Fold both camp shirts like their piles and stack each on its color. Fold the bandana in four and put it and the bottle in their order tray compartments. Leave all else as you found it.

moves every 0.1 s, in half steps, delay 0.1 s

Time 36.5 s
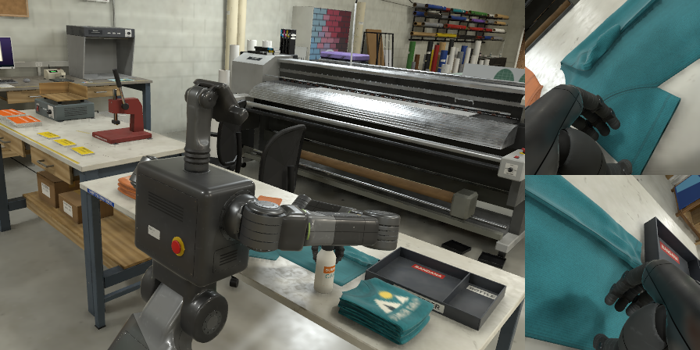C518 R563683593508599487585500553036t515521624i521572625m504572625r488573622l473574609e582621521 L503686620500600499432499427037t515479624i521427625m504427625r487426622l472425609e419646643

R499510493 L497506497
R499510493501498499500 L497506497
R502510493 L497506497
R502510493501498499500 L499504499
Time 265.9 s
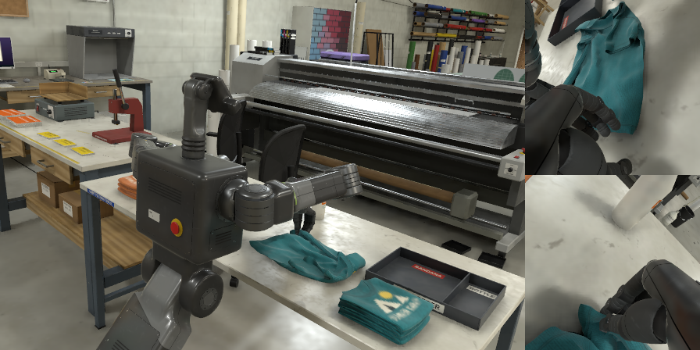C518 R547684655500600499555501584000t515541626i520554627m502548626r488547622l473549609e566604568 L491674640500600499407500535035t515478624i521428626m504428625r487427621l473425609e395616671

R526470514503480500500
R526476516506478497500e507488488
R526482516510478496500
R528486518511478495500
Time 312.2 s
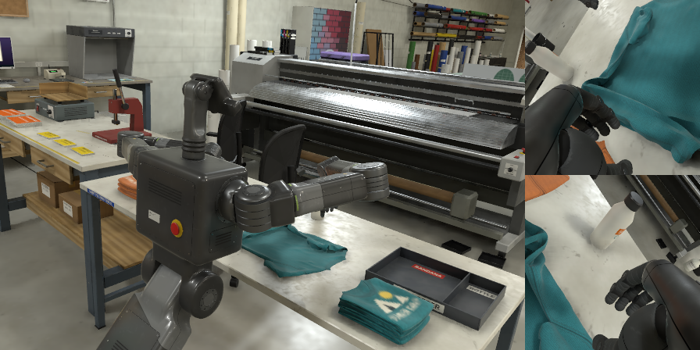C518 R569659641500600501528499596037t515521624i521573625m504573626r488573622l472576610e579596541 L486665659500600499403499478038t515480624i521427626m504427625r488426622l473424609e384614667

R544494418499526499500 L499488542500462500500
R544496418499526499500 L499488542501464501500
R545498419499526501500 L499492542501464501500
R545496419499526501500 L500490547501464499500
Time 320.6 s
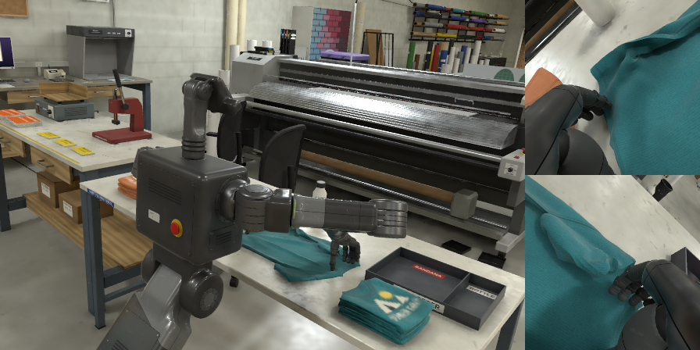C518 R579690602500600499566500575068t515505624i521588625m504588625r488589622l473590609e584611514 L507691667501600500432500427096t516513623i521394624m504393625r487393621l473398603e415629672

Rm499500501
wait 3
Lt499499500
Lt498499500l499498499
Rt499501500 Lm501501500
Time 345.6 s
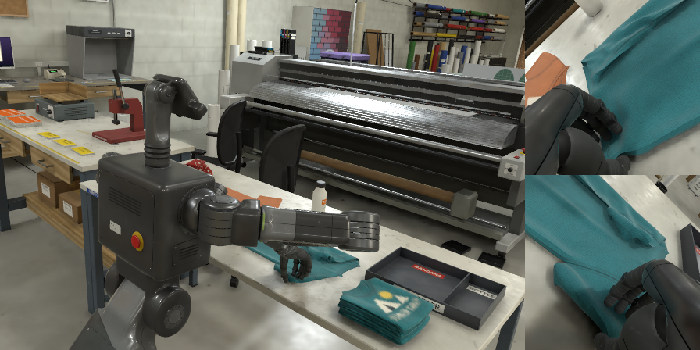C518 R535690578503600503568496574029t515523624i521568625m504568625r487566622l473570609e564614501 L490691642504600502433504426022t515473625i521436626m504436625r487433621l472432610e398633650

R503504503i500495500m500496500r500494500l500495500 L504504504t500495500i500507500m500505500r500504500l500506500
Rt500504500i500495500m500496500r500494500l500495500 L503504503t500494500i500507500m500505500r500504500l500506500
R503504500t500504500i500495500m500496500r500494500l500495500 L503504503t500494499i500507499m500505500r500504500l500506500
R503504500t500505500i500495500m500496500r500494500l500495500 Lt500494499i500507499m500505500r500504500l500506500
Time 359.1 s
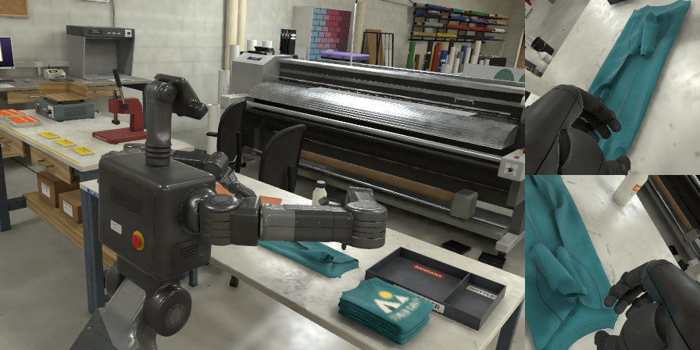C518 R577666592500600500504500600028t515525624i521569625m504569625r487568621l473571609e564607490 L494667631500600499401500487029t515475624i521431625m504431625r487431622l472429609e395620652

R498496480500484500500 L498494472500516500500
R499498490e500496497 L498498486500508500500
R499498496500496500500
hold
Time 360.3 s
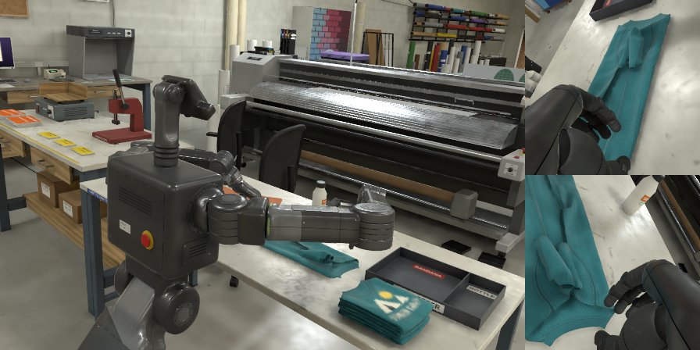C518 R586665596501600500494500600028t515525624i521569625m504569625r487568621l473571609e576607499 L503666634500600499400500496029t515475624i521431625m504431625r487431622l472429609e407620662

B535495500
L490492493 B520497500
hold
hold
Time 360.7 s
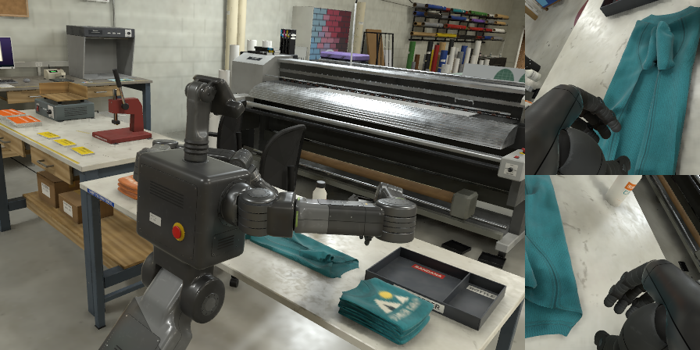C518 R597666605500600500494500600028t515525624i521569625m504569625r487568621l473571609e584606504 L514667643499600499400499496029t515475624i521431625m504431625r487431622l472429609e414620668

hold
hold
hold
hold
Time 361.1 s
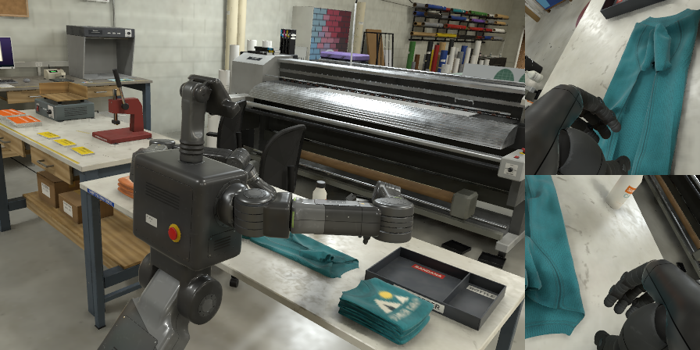C518 R596665604500600500494500600028t515525624i521569625m504569625r487568621l473571609e584607505 L513666642500600499400500496029t515475624i521431625m504431625r487431622l472429609e415620668

hold
hold
hold
R499498499
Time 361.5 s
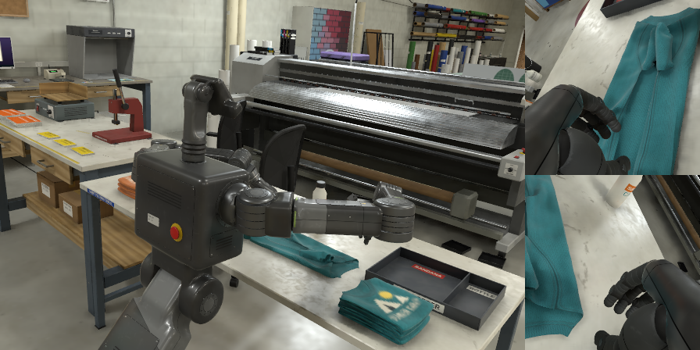C518 R596665604500600500494500600028t515525624i521569625m504569625r487568621l473571609e584607504 L513667642500600499400500496029t515475624i521431625m504431625r487431622l472429609e415620668

hold
R497498500500498500500t500495500i500505500m500505500r500506500l500505500 L503498494500502500500t500505500i500495500m500495500r500495500l500495500
R494498503500494500500 L508498488500504500500
R493500504500490500500 L518498475500510500500
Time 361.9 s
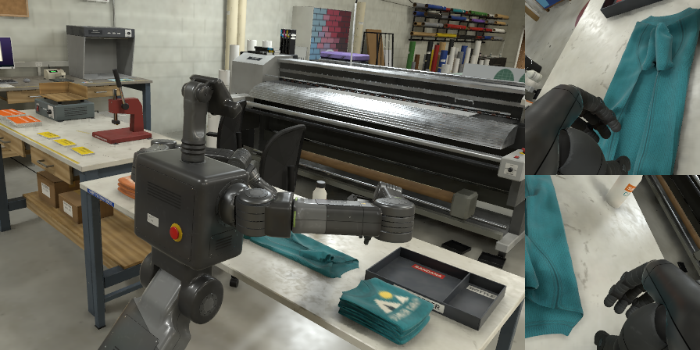C518 R596665604500600500493500600033t515523624i521571625m504571625r487572621l472573609e584607505 L514667642499600499400499496034t515477624i521429625m504428625r487428622l472426609e416620668

R493502507500484500500 L528498463500514500500
R493504507500480500500 L537498455500518500500
R491504508500478500500 L543498449500520500500
R491504508500476500500 L543500449500522500500
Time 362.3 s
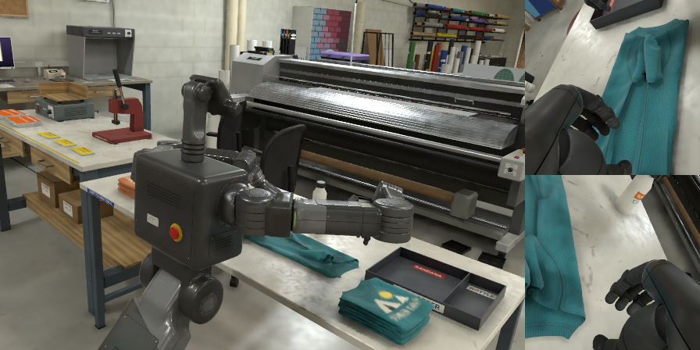C518 R595666606500600500483500598038t515520624i521574625m504574625r487574621l472576609e584609507 L520667635499600499400499506039t515480624i521426625m504426625r487426622l472424609e425621668

R490504510500476500500 L542502448500522500500
R490504510500476500500 L540504449500522497500
R490508510500476500500 L542504448500522497500e558502489
R490508510501476499500 L543504449500522500500
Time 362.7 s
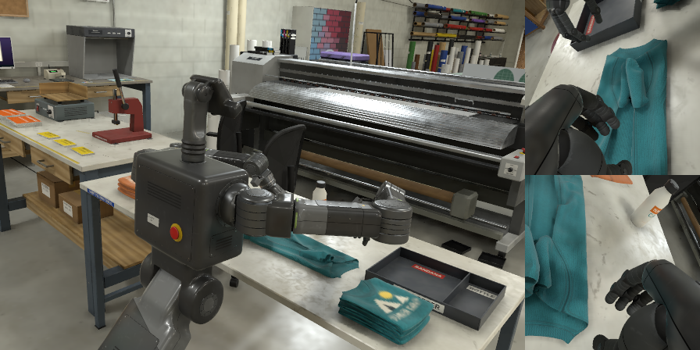C518 R593668608500600500467500594038t515520624i521574625m504574625r487574621l472576609e584611512 L528667625499600499402500521039t515480624i521426625m504426625r487426622l472424609e436622666

R490510507499476499500 L546504449500522500500
R490508507499476499500 L547504451500522500500
R491508508500476500500e499504528 L546504449499522499500
R488510508500480500500 L544504451500520500500
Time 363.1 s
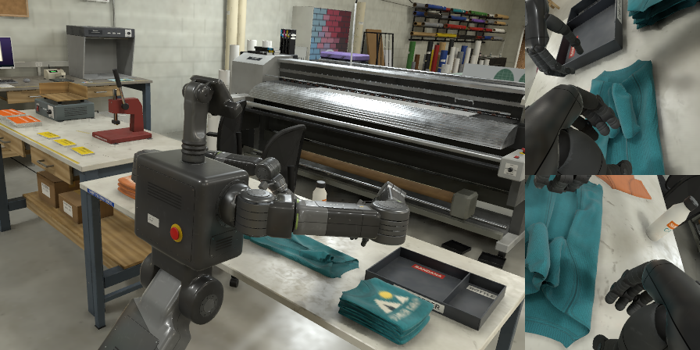C518 R592670609500600500452501588038t515520624i521574625m504574625r487574621l472576609e584613516 L538669616499600500406499535039t515480624i521426625m504426625r487426622l472424609e449623663

R488510508500484500500 L543504452500518500500
R488510508501488501500 L543508452501514499500
R490514507501488501500 L541514453501514499500
R491514505501488501500 L541518453501514501500e554506464
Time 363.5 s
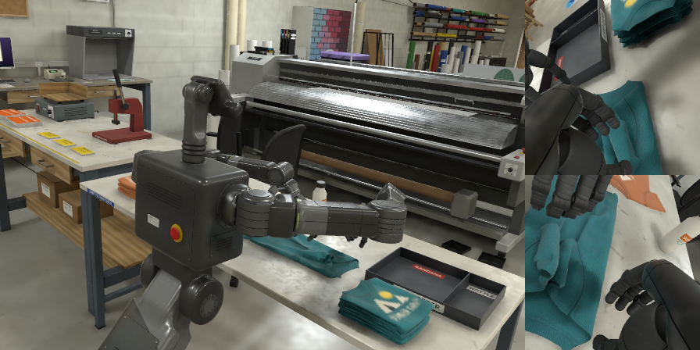C518 R590672611500600500443499582038t515520624i521574625m504574625r487574621l472576609e584615520 L547670606499600500411499545039t515480624i521426625m504426625r487426622l472424609e460625657

R488514505501488501500 L543520455501514501500e554506461
R487514507503490500500 L544522454500514500500e554508458
R488518505501490499500 L543528455500514500500
R490518507500490500500 L543526458500512500500
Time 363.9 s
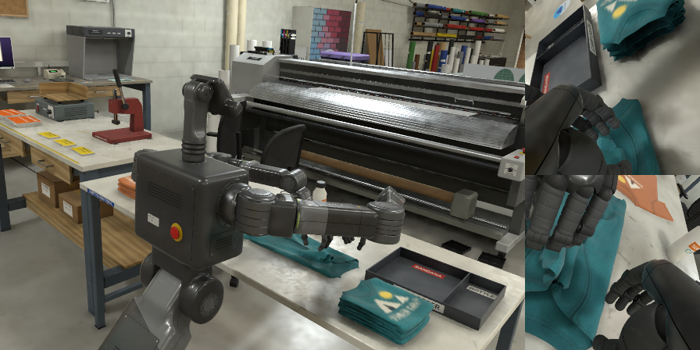C518 R588676612499600502437498578038t515520624i521574625m504574625r487574621l472576609e583617522 L555675598497600501416497554039t515480624i521426625m504426625r487426622l472424609e470626649

R491518505501490501500 L540526460501512499500
R493516504501490501500 L532522467501510499500
R494510503 L524516475501508499500
R493506501500496500500 L513508485500506500500
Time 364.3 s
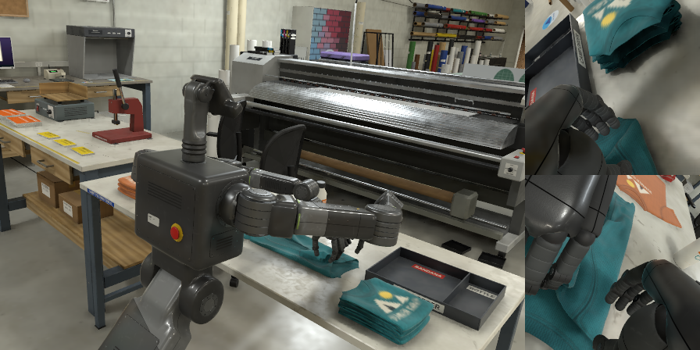C518 R588680613498600502432497574038t515520624i521574625m504574625r487574621l472576609e582619525 L563680591497600502420497560039t515480624i521426625m504426625r487426622l472424609e478629642

L505502493
hold
hold
hold
hold
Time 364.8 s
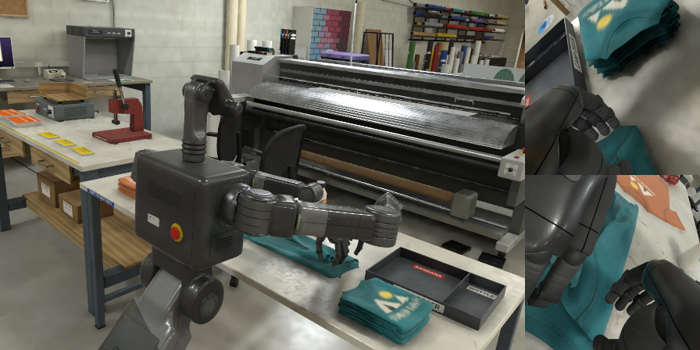C518 R587680613498600502432497573038t515520624i521574625m504574625r487574621l472576609e582620525 L564681589497600501421497561039t515480624i521426625m504426625r487426622l472424609e479629640

R497496500
hold
R496496501
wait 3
R499502499 L497502500
R500506497 L497508497
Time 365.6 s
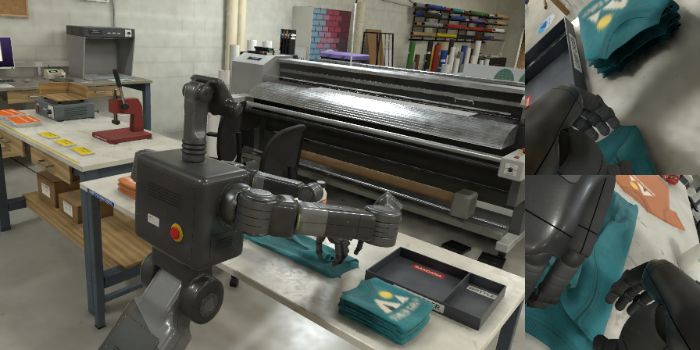C518 R587680613498600502432497573038t515520624i521574625m504574625r487574621l472576609e582620525 L564681589497600501421497561039t515480624i521426625m504426625r487426622l472424609e478629640

R502514496 L499518496
R500518497501498499500 L500522494
R500524497 L500526497
R499524499 L499526499
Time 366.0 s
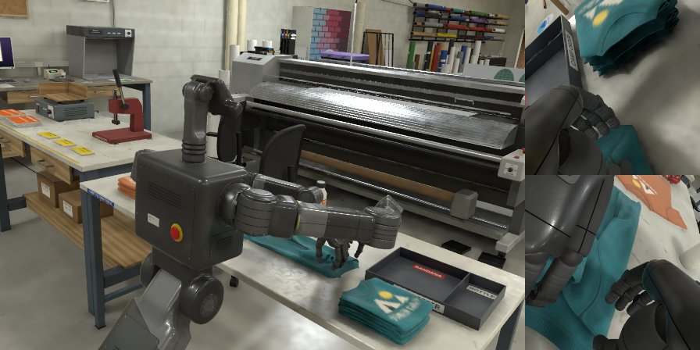C518 R587684613498600503431497572038t515520624i521574625m504574625r487574621l472576609e582622525 L565685589497600501421497562039t515480624i521426625m504426625r487426622l472424609e479632639

R499520499 L499522501
R496512498 L497514500
R496506498 L497506500
hold
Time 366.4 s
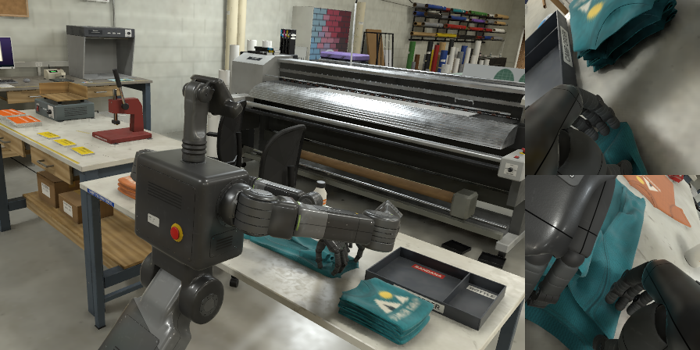C518 R587687612498600503431497572038t515520624i521574625m504574625r487574621l472576609e582623525 L565689589497600501421497562039t515480624i521426625m504426625r487426622l472424609e479634639

hold
L497498500
hold
R497498500 L497500500
R497502500 L497502500
R497504500 L497504500
R497506500 L497504500
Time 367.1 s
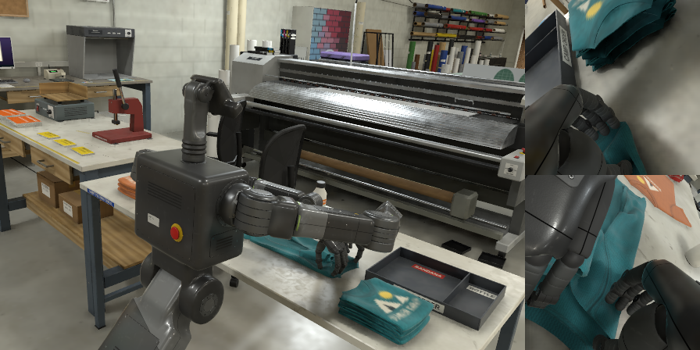C518 R587688612498600503431497572038t515520624i521574625m504574625r487574621l472576609e581624525 L565690589497600501421497561039t515480624i521426625m504426625r487426622l472424609e478634638

R497504500 L497506500
R497504500 L497506500
R497504500 L497506500
R497506500 L497506500
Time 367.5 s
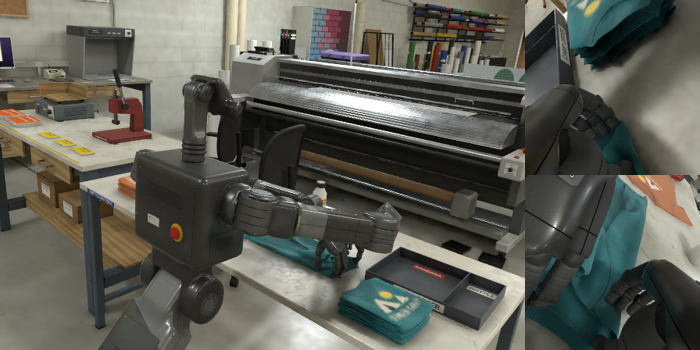C518 R587689612499600503431497572038t515520624i521574625m504574625r487574621l472576609e581625526 L565691589497600501421497562039t515480624i521426625m504427625r487426622l472424609e478635638

R497506500
hold
Ri500500501
Lt501499501
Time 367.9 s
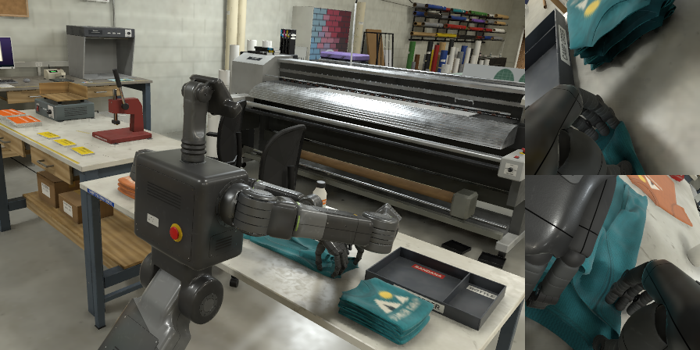C518 R587689612498600503431497572038t515520624i521573626m504573625r487574621l472576609e581625526 L565691589497600502421497561039t515480625i521427625m504427625r487426622l472424609e479635638

Li500500501
Rt500502500i500497500m500498500r500498500l500497500 L496506501t500497500i500502500m500502500r500503500l500504500
R497504500t500504500i500494500m500496500r500495500l500494500 L494506503t500494499i500505500m500504500r500505500l500506500
R496506501t500504500m500496500 L493506504t500494500i500506500r500505500l500506500
R494506503t500504500i500494499m500496500r500496500l500495500 L491504505m500504500r500505500l500505500
R493506504t500503500i500494499m500496500r500496500l500495500 L491504505t500496500i500505500m500504501r500505500l500505500
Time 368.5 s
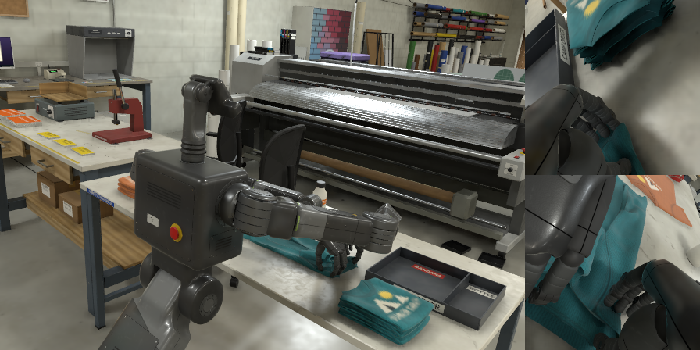C518 R587689613498600503431496572030t515524624i521568626m504569625r487570621l472570609e581625526 L565691589497600502421497562030t515477625i521432625m504431625r487431622l472430609e478635638

R493504504t500504500i500495500m500496500r500496500l500495500 L491504505t500495500i500506500m500504501r500505500l500505500
R493504504m500496500r500496500l500495500 L491504505t500495500i500506500m500505500r500505500l500505500
R494506503t500504500i500496500m500496501r500496500l500496500 L491506505t500495500i500506500m500505500r500505500l500505500
R493506501t500504500i500495500m500496501r500496500l500495500 L491506505t500495500i500506500m500505500r500505500l500504500
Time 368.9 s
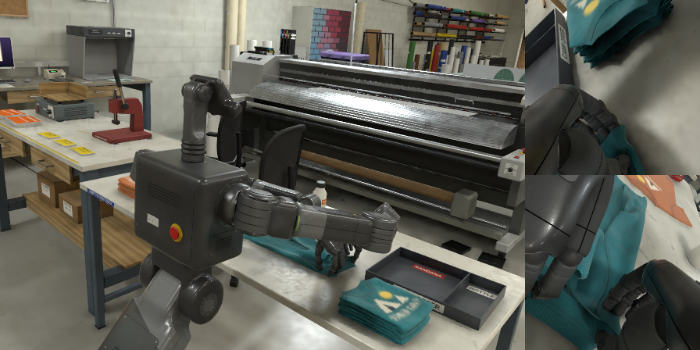C518 R586689614498600503431497572022t515527624i521563625m504564625r487565621l472564609e581625527 L564691590497600502421497561020t515472625i521438626m504436625r487438622l472437609e477635639

Rt500505500i500496500m500496500r500496500l500496500 L493504504t500494500i500506500m500505500r500505500l500505500
R496506498t500505500i500495500m500495500r500496500l500496500 Lt500494500i500507500m500505500r500505500l500504500
R499506499t500506500i500495500m500495500r500496500l500496500 Lt500494500i500507500m500505500r500506500l500505500
Rt500506500i500495500m500496500r500495500l500495500 Lt500493500i500508499m500506500r500506500l501505500
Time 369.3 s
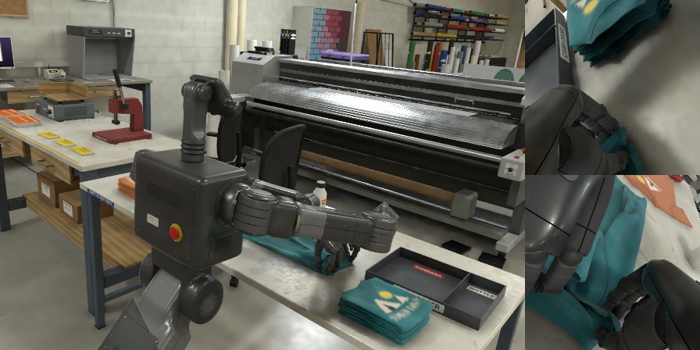C518 R585689614498600503431497572013t515530625i521558626m504558625r487560621l472558609e581625527 L563691590497600502421497561010t515468625i521444627m504442626r487444622l472442609e477635640

Rt500507499i500494499m500495500r500495500l501495500 Lt501497499i500509498m500506500r501506500l501505500
Rt500508499i500493499m500495500r500495500l501495500 Lm500506499r501506500l500505500
Rt500508499i499498499m500495500r501495500l500495500 Lm500507499l500504500
Rm500495500r501495500l500496500 Lm500506499l500503500
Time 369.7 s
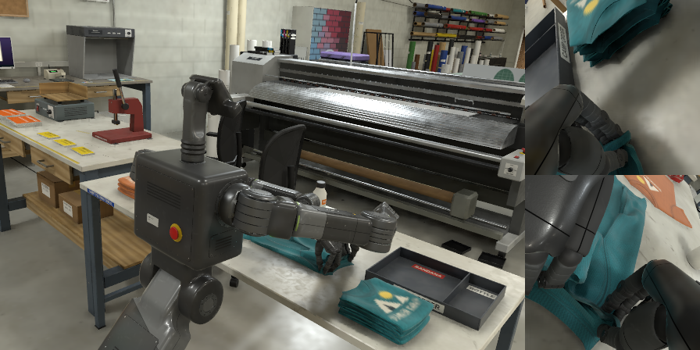C518 R585689615498600503431496572004t515534625i522554626m504553626r487554621l473552609e581625527 L563691590497600502421497561004t514467625i522450626m504448626r488451622l472449609e477635640

Rt500502499m500494499r500495500 Lt501492498m501501499
Rt500505498i500498499m500499499r500496500 Lt501487497i499506498m501501498
Rt501510497i500495499m500498498 Lt502485496i498507497m501502498
Rt501515496i500493498m501498498
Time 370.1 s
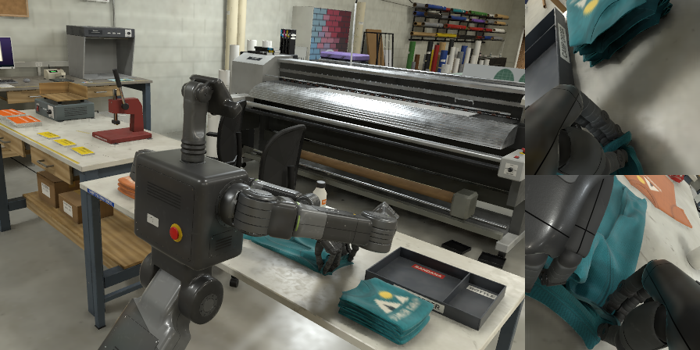C518 R585689615498600503431497572003t515535625i521555625m504552625r488548622l472549609e581625527 L563691590497600502421497562002t514466625i522450626m504449625r488452622l472451609e477635640

hold
hold
R499502496t501516495i499492497m500495498 L497500500t502484495i500509496m500504498
R500498494497500500500t503524490i499488495m500493497 L496496501t503476491i499514494m500506497
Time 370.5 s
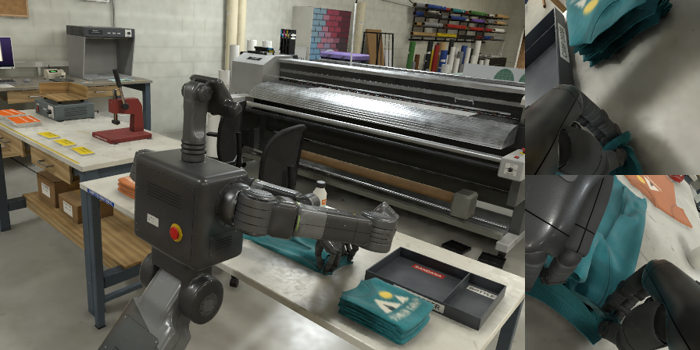C518 R586689614498600503431497572002t515537625i521554626m504553625r488547622l472549609e581625527 L563691590497600502421497562001t514465625i521449626m504449625r488452622l472451609e477635640

R500490494496502498500t503530487i499485494m500491496 L496486501t504470487i498517493m500508496
R499480496t504530486i498485493 L494478503
R494472500 L491472503i498518492
R491470503i498485493 L488474505t504471487m501509495
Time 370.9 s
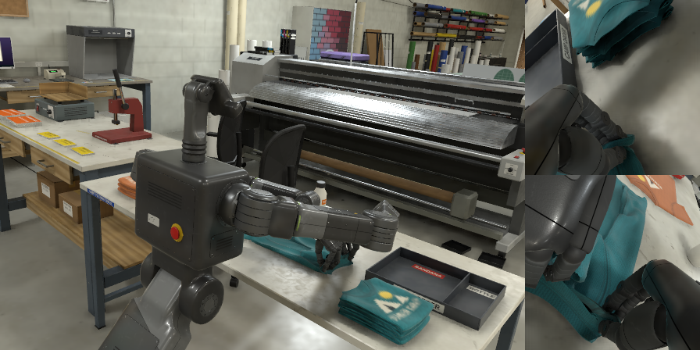C518 R586687614499600501432498573001t514538624i519554625m503553626r488547622l472549609e581623526 L563688591497600502421497561000t514462624i523450626m503448626r488452622l472451609e476634641

R490472507 L486474508m501509496
R487476509 L484474512i499519492
R484476515 L484474515
R482480516 L484478515
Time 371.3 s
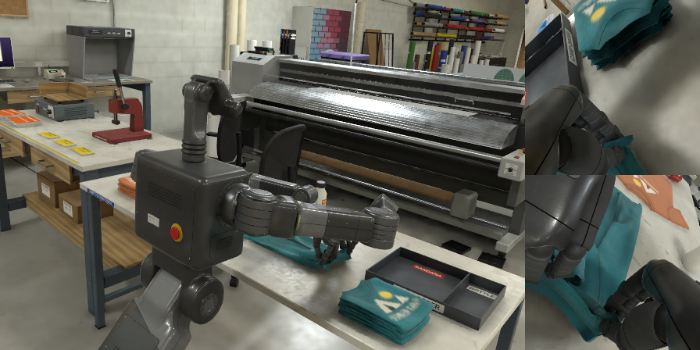C518 R584682615499600501432498573000t515538624i520554625m503553626r488547622l472549609e582621527 L560683593497600501421497561000t513462624i521450626m503448626r488452622l472451609e474632644

R485482514 L485482511
R487488509 L488486508
L493490504
hold
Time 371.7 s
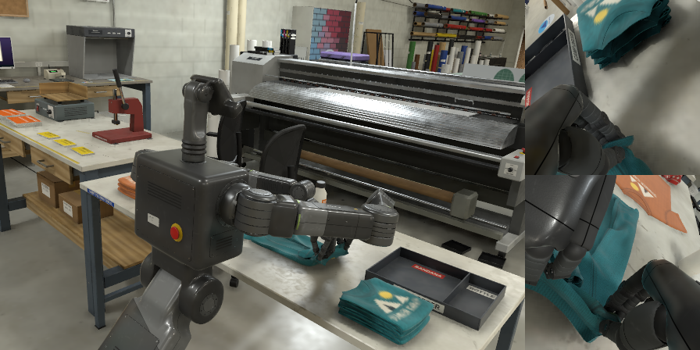C518 R582680618499600501431499573000t515538624i520554625m503553626r488547622l472549609e582620528 L558680595497600502421497562000t513462624i521450626m503448626r488452622l472451609e473630646

R497496500
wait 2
R493490504 L494492503
R488482508 L490482507
R480468516 L483470513
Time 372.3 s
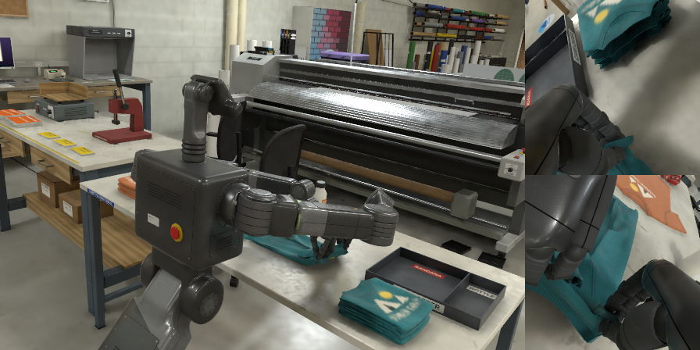C518 R581679618499600501432498573000t515538624i520554625m503553626r488547622l472549609e582620528 L558680595497600502421497562000t513462624i521450626m503448626r488452622l472451609e472630647

R474460522499500499500e499476517 L477464519
R468452527e498470521 L471458524499500499500
R466452528 L468456527
R463454531499498499500 L466456528497500497500
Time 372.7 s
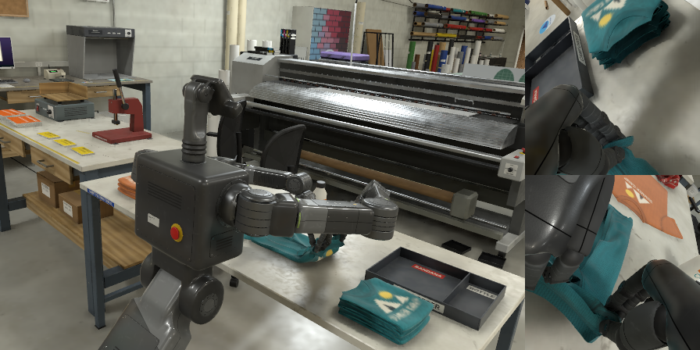C518 R577672622500600501432499573000t515538624i520554625m503553626r488547622l472549609e581615531 L554673599498600501421497561000t513462624i521450626m503448626r488452622l472451609e467627651

R462460533 L466460528
R462462535497500497500 L466464531497500497500e464484528
R463464537497502497500 L463464534496500496500e458484528
R462464538497504494500 L459466535493500495500
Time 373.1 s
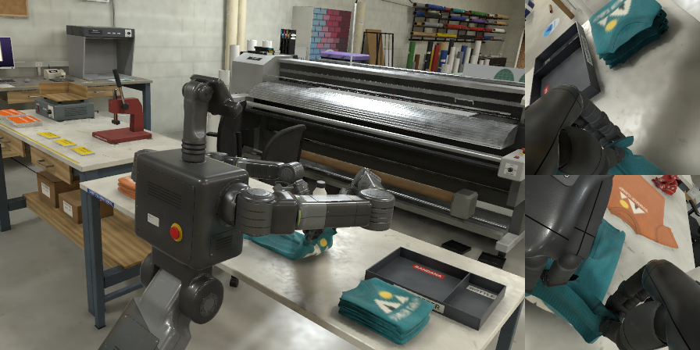C518 R570664628501600499431501573000t515538624i520554625m503553626r488547622l472549609e580611538 L548666604500600500421500561000t513462624i521450626m503448626r488452622l472451609e460624657

R460464540497504494500 L459466538495500494500
R457468539496504496500 L455468539493500493500
R456472541496504496500 L453470541493500493500
R456478541495504494500e478474547 L453476541492500494500
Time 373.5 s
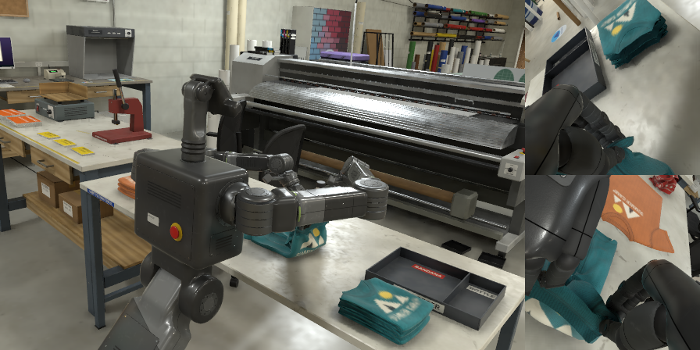C518 R563658636504600497433505574000t515538624i520554625m503553626r488547622l472549609e577607545 L540660612504600496421506561000t513462624i521450626m503448626r488452622l472451609e449624662

R456484541496504493500e476476547 L456484541492500494500e437508520
R456494541496504493500e473482550 L456494541492500491500e431512517
R455500539496502493500 L456500541490500490500
R453514538493500493500 L453514541490500490500m502510495
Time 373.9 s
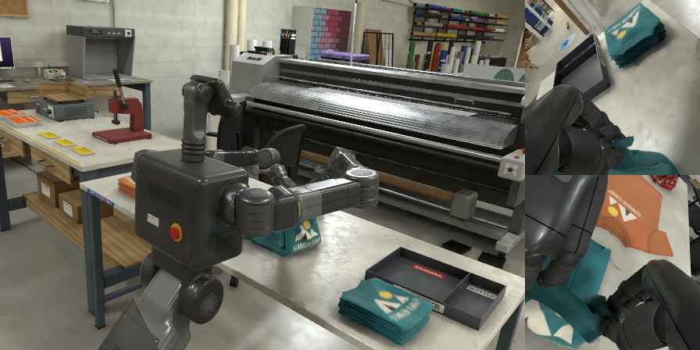C518 R555656644508599494435510576000t515538624i520554625m503553626r488547622l472549609e572603554 L532657619510599490422514561000t513462624i521450626m503448626r488452622l472451609e436626665

R455518539492500491500 L455518542490500490500
R455524539492500491500 L456522544490500490500
R456526538495500491500 L456526541490500490500
R459528535495500491500 L457528539490500490500
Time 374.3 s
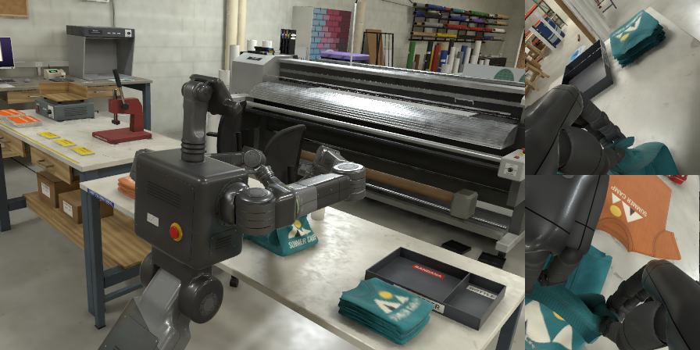C518 R546660652513598488436518575000t515538624i520554625m503553626r488547622l472549609e564604565 L524661628517597484423523560000t513462624i521450626m503448626r488452622l472451609e422631666

R461530534495502491500 L459530535489500488500
R461530534495504491500e450506552 L462532535489500488500
R462532533495504491500 L462536535490500490500
R463534531495504491500 L463540534490500490500
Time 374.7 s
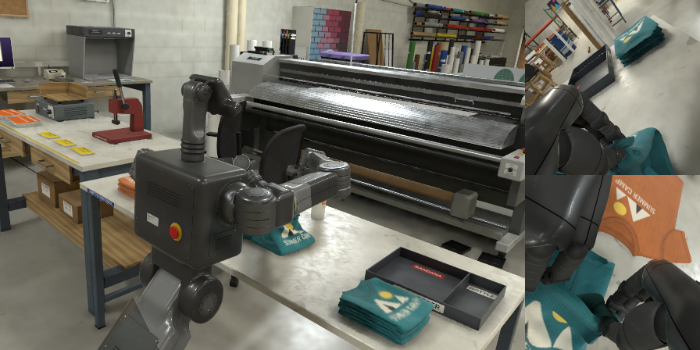C518 R539667659518597484438524575000t514538624i520554625m503553626r488547622l472549609e555606574 L517667635524594477425533558000t513462624i521450626m503448626r488452622l472451609e410637663

R465538530495504491500e443534545 L465542530490500490500e457522486
R465538530495504491500e439544543 L466542531490500490500e461520484
R466538531496504493500e430544543 L466538531492500491500e465518486
R468536530496502493500e425536542 L465536530493500493500e469518485
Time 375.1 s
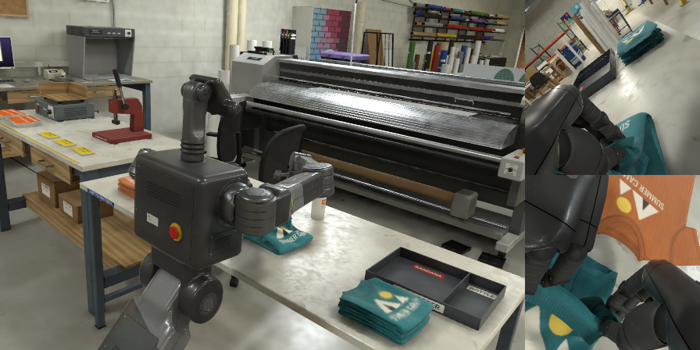C518 R532674665523595479442530575000t514538624i520554625m503553626r488547622l472549609e544612582 L510675641531591471428542555000t513462624i521450626m503448626r488452622l472451609e402641660

R469534529 L466534526495500494500
R474526522499500496500 L474526519496500496500
R484516515 L483518511
R491508505499500499500 L493508504
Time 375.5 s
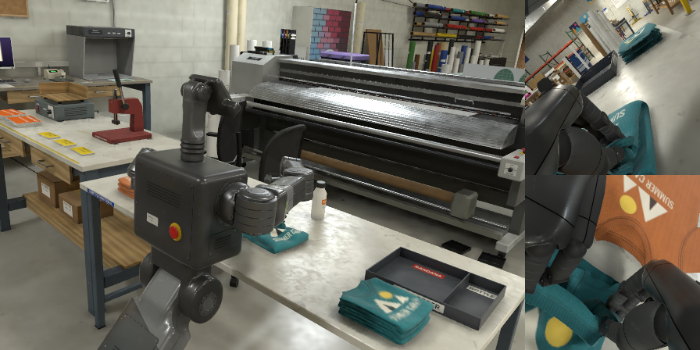C518 R527680670526594477443534575000t514538624i520554625m503553626r488547622l472549609e531617588 L504681646534588468430547554000t513462624i521450626m503448626r488452622l472451609e398644658

L497502500500500500500
hold
hold
hold
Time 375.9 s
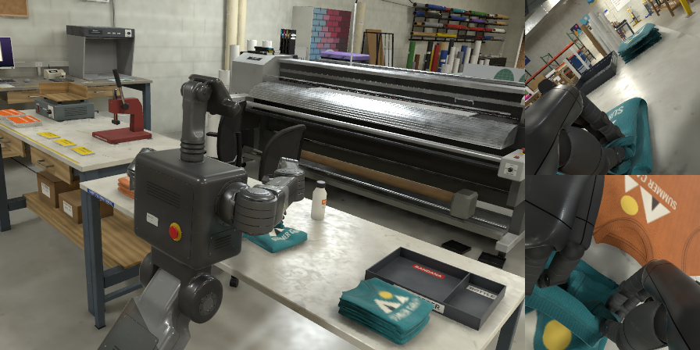C518 R526681671526594477443534575000t514538624i520554625m503553626r488547622l472549609e528618589 L504682647535588468430547553000t513462624i521450626m503448626r488452622l472451609e398644658

hold
hold
R502496493 L502498496
L503498494
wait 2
